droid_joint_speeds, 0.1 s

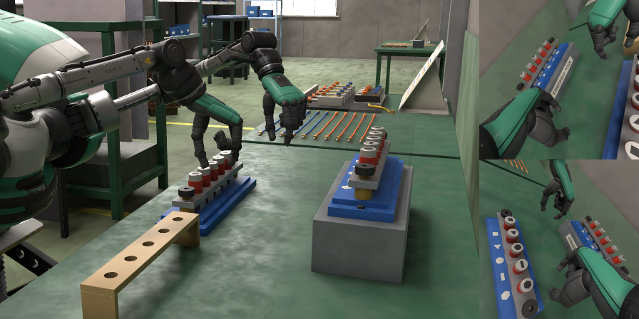R joints 146 35 -99 93 106 -66 23, 590 -28 130, -1 0 -100, 79 61 -1, 22, tips 15 21 124, 15 73 125, 6 44 74, -10 41 66, -21 39 60. L joints 136 43 -90 76 107 -74 -5, 665 169 136, -1 -1 -100, -76 65 0, 22, tips 15 -21 124, 15 -73 125, 7 -44 74, -10 -40 66, -21 -39 60. Torso joints 78. Base. Camera 913 -1015 410, -26 93 -26, 96 28 0

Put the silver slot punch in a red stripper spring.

[-0.23, -0.27, 0.06, -0.64, -0.03, 0.01, -0.39, 0.77, 0.000, 0.000, 0.000, 0.000, 0.000, 0.000, 0.000, 0.000, 0.000, 0.000, 0.000, 0.000, 0.000, 0.000, 0.000, 0.00, 0.00, 0.00, 0.00, 0.00, 0.00, 0.00, 0.77, 0.000, 0.000, 0.000, 0.000, 0.000, 0.000, 0.000, 0.000, 0.000, 0.000, 0.000, 0.000, 0.000, 0.000, 0.000, 0.000, 0.000, 0.000, 0.00]
